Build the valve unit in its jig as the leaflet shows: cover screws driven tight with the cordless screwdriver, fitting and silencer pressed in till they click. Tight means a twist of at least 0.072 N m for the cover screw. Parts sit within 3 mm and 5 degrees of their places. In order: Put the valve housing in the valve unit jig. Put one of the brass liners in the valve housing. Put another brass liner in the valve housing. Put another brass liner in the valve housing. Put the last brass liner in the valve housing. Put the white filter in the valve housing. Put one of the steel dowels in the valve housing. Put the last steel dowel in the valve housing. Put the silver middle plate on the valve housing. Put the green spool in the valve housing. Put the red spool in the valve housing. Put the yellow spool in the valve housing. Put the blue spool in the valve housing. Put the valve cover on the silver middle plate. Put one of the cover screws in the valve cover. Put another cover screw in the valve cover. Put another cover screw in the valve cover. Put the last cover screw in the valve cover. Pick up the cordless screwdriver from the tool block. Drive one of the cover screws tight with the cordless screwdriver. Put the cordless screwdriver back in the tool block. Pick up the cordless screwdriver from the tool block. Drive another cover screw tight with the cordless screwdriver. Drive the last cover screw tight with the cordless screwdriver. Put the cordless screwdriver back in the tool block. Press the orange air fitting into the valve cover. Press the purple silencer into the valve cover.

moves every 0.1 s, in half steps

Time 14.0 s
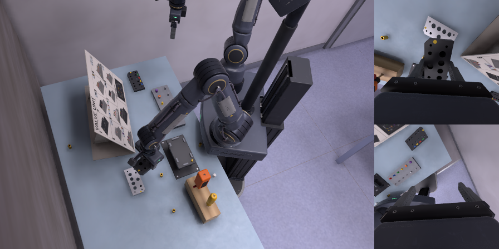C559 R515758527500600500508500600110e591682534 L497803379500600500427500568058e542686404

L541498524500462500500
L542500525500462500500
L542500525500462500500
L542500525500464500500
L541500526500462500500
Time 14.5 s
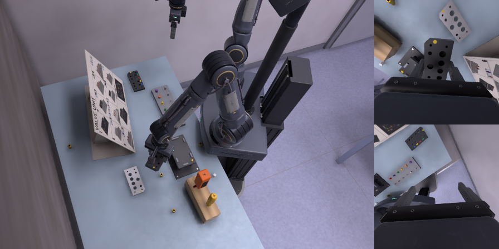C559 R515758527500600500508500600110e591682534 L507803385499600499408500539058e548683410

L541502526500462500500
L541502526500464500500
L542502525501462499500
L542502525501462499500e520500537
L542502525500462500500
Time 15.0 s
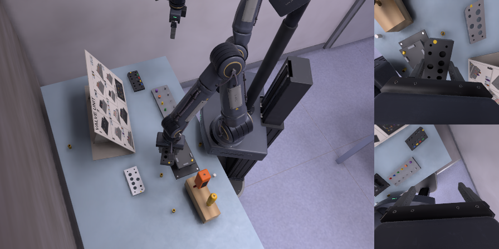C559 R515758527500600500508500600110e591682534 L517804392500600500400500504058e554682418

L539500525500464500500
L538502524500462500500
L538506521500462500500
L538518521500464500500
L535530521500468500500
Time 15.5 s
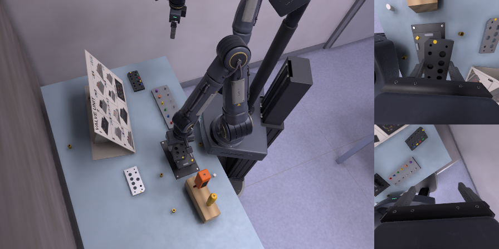C559 R515758527500600500508500600110e590682534 L527807399500600499404500470058e559683427

L528538514500476500500
L519534509500486500500
L510520504
L506506500
hold
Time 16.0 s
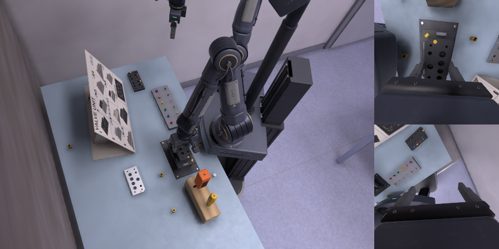C559 R514758527500600500508500600110e591682534 L531814401500600499409500459058e553684425

hold
L500498500500498500500
hold
L501498499
L503500497501500501500
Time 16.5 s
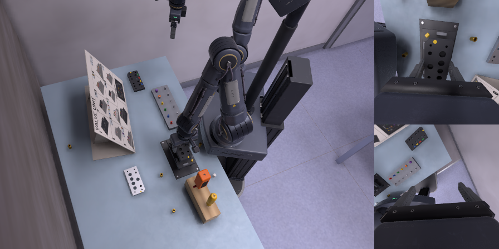C559 R514758527500600500508500600110e591682534 L531814401500600499409500458058e553684425

L501502499
L501504499
L501506499
L501506496501500501500
L501506496
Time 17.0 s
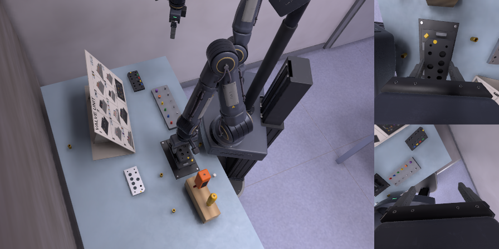C559 R514758527500600500508500600110e591682534 L531815401500600500409500458058e550684422

L503506497
L504506498
L503506500
L503506500
L501506499
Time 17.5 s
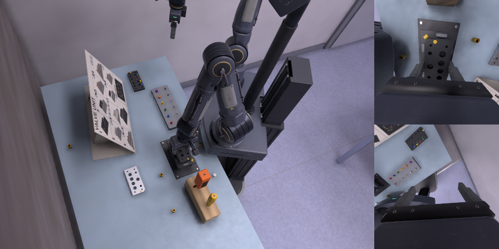C559 R515758527500600500508500600110e591682534 L531817401499600500409500458058e547685419

L501506499
L501508499
L501498499
hold
hold
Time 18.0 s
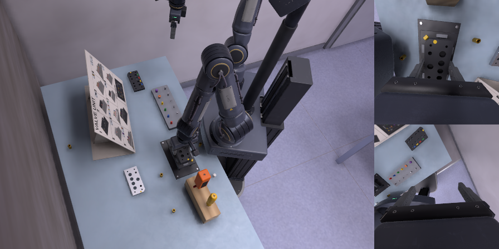C559 R515758527500600500508500600110e591682534 L531818401500600500409500459058e546685418

hold
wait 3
L499498499
hold
L500500497
L500502497
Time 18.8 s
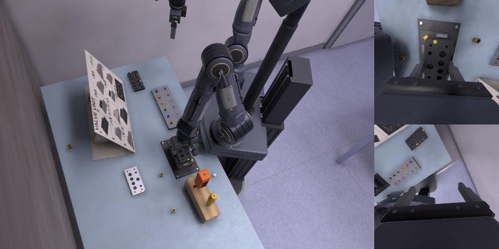C559 R515758527500600500508500600110e591682534 L531818401500600500409500459058e546685418

L500504497
hold
L500502497
L500502497
L500504497
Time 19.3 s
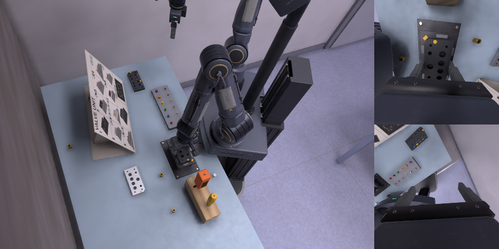C559 R515758527500600500508500600110e591682534 L531819400500600500409500459058e545686417

hold
L501498499500500500500
hold
hold
hold
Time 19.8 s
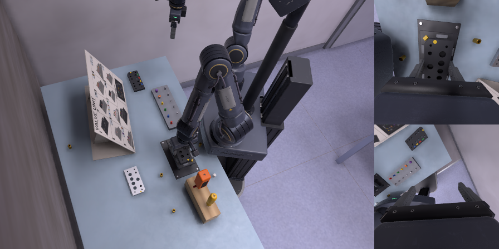C559 R515758527500600500508500600110e590682534 L531819400500600500409500459058e545686418

hold
hold
L500500497499498501516
hold
hold
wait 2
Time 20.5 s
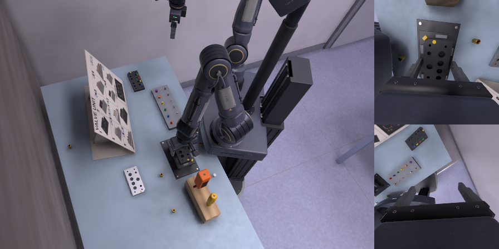C559 R514758527500600500508500600110e591682534 L531819400500600499409499458074e545686417

hold
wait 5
L501500499
hold
hold
L503482500
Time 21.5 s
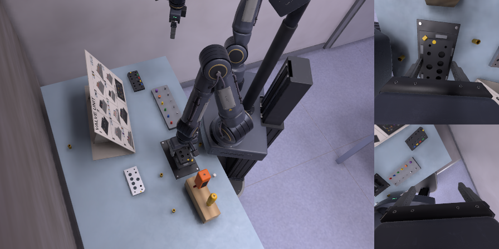C559 R515758527500600500508500600110e591682534 L531819400500600499409499458074e545686417

L501462499501500501503
L487442491504500501500
L471436479507498504494
L449452464513494506500
L434478451519492509490
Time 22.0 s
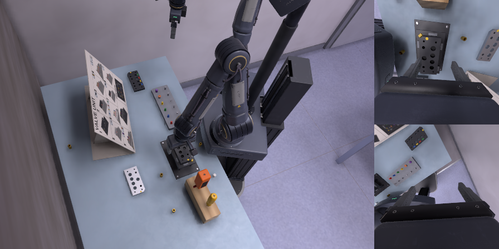C559 R515758527500600500508500600110e590682534 L525806396496600505410499456077e557682420

L424492441520492510500
L419492440520494510494
L419490443520494510500
L422490446519494512495
L418492447519492512500
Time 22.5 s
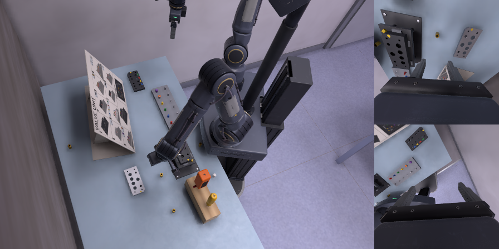C559 R514758527500600500508500600110e591682534 L504804381487596523413500451055e544685401

L415496450522492512497
L416498456520494513500e438542458
L413498459521492516496e441546460
L413500465521492516500
L412502469522492515497
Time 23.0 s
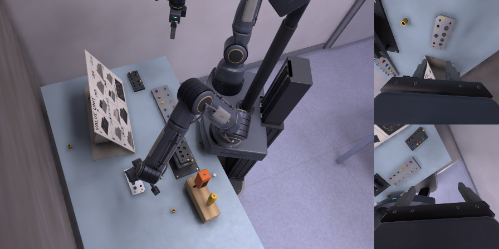C559 R515758527500600500508500600110e591682534 L480804369474588539416500445048e529696389

L409504472521494516500
L408504473522492517496
L407506478522492517500
L404508483522492517496
L404510496521492516500
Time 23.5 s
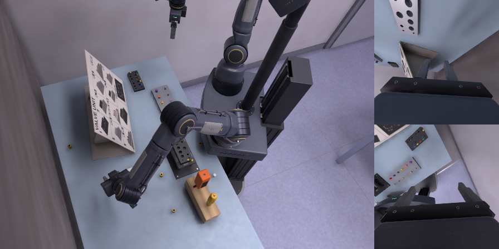C559 R515758527500600500508500600110e591682534 L455806362460574554420500440037e517713377

L407512510519492515500e462568479
L414516532516494512500e463562496
L420522552512496511500
L425522567510498509500
L433520571509498508497
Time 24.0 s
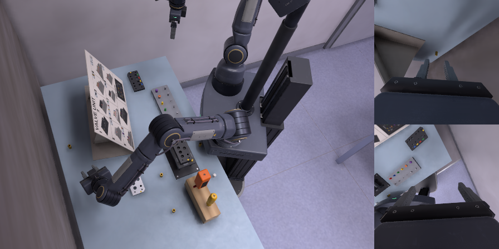C559 R515758527500600500508500600110e591682534 L433811370450561562422500437037e509728375

L448514561506498505500
L467508540504498504500
L484502521
hold
hold
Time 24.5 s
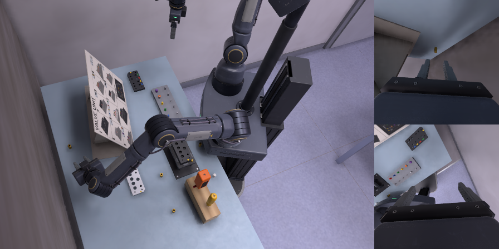C559 R515758527500600500508500600110e591682534 L424813379448557564423501436034e506732378

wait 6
L503498503
hold
hold
hold
L496502507
L490506517
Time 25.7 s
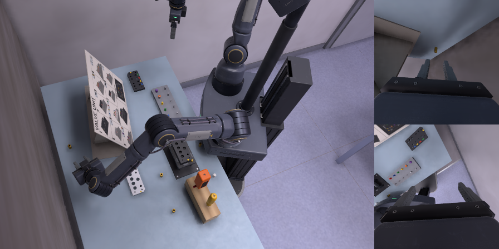C559 R515758527500600500508500600110e591682534 L424813380448557563423501436034e506732378

L479510532
L469512543
L467516548
L467516548499500501500
L467516546e483528531
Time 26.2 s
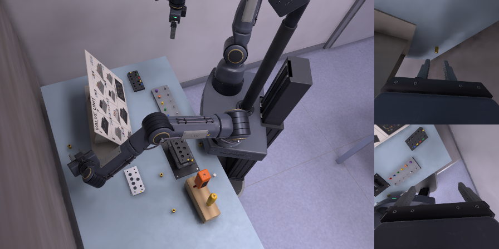C559 R514758527500600500508500600110e591682534 L416817391448557563423500437034e502738383

L467516546
L467518543
L467524543
L472530537
L480536531
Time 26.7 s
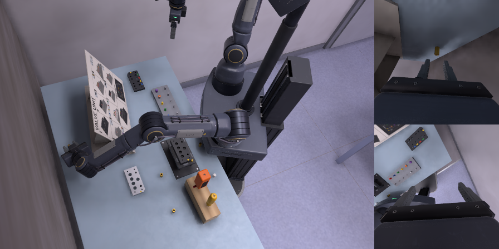C559 R515758527500600500508500600110e591682534 L407824402448558563423500437034e499748389

L488534519
L495526512
hold
hold
L501498499
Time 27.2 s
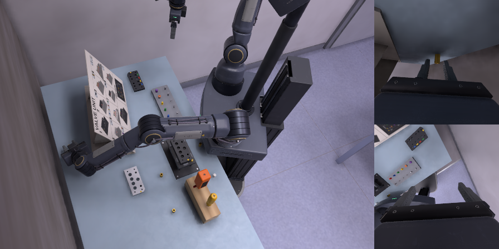C559 R515758527500600500508500600110e591682534 L405829405448557563423500436034e498753390

hold
L503500500499500499500
hold
hold
L503498500500500500466
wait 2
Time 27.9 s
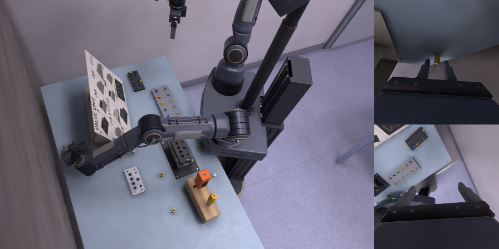C559 R515758527500600500508500600110e591682534 L405830405448558563423500436034e498753390

hold
hold
hold
hold
hold
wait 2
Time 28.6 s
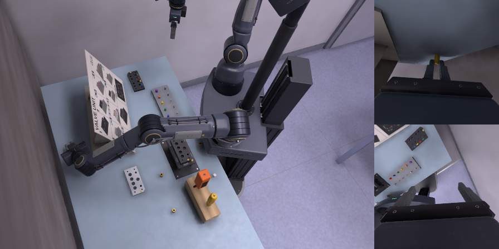C559 R515758527500600500508500600110e591682534 L405830405448558563423500436013e498753390

L503480497
L508462491
L523448472
L537446453
L549454437e517446475
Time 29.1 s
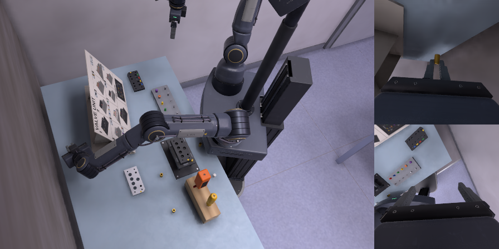C559 R515758527500600500508500600110e591682534 L410819397448558563423500436013e500743388

L553468429e517458472
L556474426e520464466
L560472428
L566472436500504500500
L572468441500508500500
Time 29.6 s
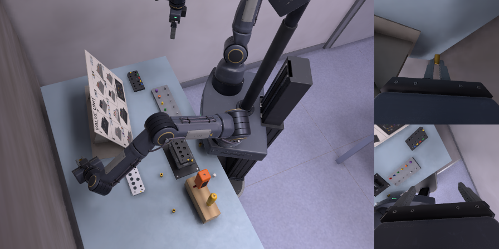C559 R515758527500600500508500600110e591682534 L426812379449558563422500437013e506731379

L580470448500516500500
L581472455500524500500
L587474460500526500500e519486474
L593476466500528500500
L595478476501528499500
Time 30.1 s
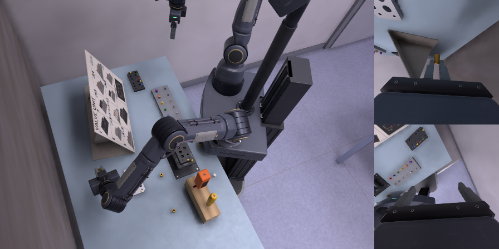C559 R515758527500600500508500600110e591682534 L449805368463558573411499455013e512724372

L594480483500530500500
L589482494500532500500
L582484505500536500500
L577486513499538499500e503492506
L575490519500538497500e499492510
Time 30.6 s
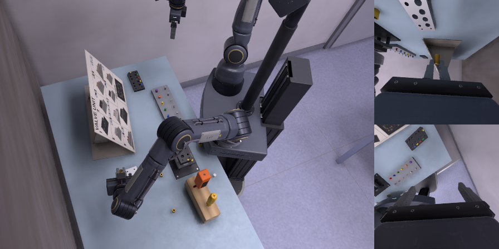C559 R515758527500600500508500600110e591682534 L470801368486558580401499483013e517719369

L572492525500538500500e499488513
L573492526500540500500
L571494529500538500500
L571494529499538499500
L571494529499538499500
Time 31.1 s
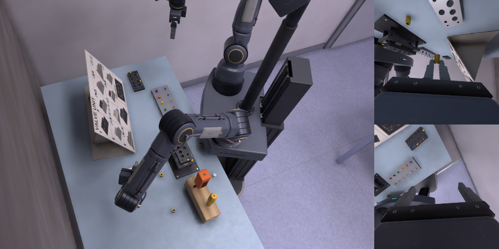C559 R515758527500600500508500600110e591682534 L489800375514558580401500517013e518714373

L574494529499538499500
L572494528500538500500
L571492526500538500500
L571492526500538500500
L569492528500538500500
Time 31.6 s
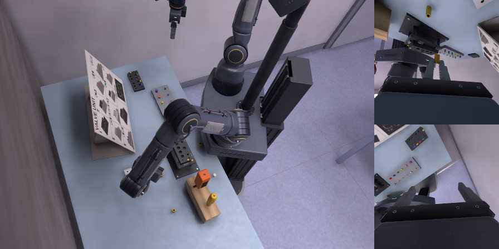C559 R515758527500600500508500600110e591682534 L508798383540558571413499549013e521707378

L569494525499536499500e510476531
L572494522499536499500e511476532
L569498522500538500500
L563506522500536500500
L562528524500530500500
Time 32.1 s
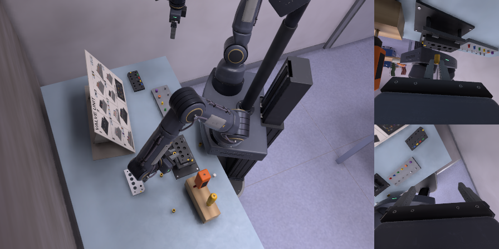C559 R515758527500600500508500600110e591682534 L525799389560559554434500575013e524701386

L561546523500524500500
L546544518500516500500
L527534511500510500500
L514518505
hold
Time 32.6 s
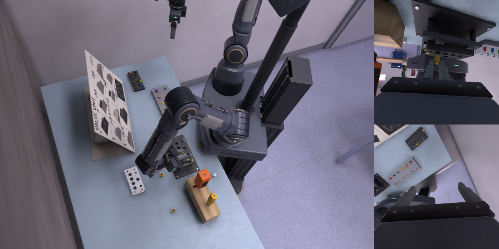C559 R514758527500600500508500600110e591682534 L534808392566558547442500582013e521704388

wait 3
L501500501
hold
L501502501
L501504501497500500500
L501504501
L503504500
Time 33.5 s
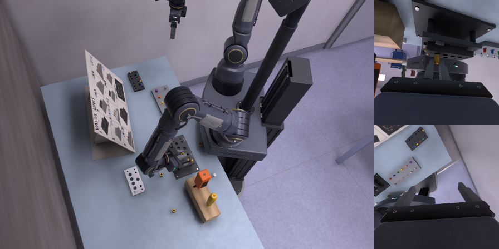C559 R515758527500600500508500600110e591682534 L534809393566559547442501581013e520704388

L503504500
L501504501
L501504501
L503504500
L503506500
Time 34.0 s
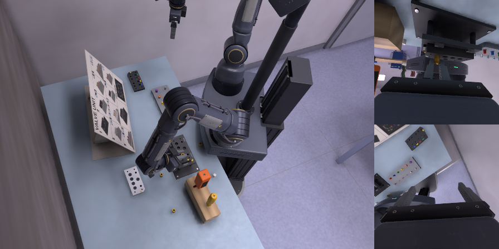C559 R515758527500600500508500600110e591682534 L534810393566559546442501581013e520705388

hold
L503504500
L503504500
L503504500
L503504500
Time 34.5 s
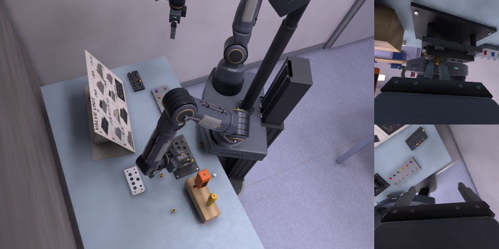C559 R515758527500600500508500600110e591682534 L534811393566559547442501581013e519706388

L501504501
L501504501
L501504499
L501504499
L503498500
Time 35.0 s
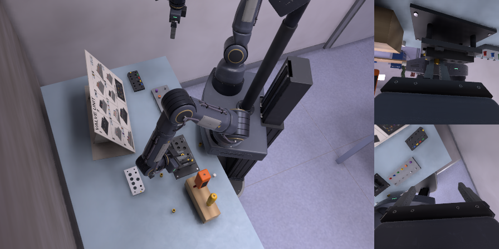C559 R515758527500600500508500600110e591682534 L534812393566558547442501581013e518707388

hold
hold
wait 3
L501500499500500500515
hold
hold
